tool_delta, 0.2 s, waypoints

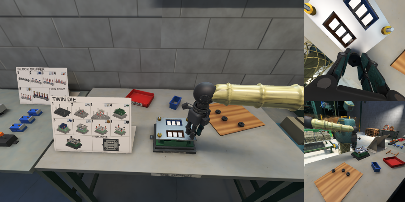R 205 520 417, 0 100 0, 87 0 49, 31. Base. Camera 659, 0 62 79, 100 0 0

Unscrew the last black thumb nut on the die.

R500500499500500456489 B501500500
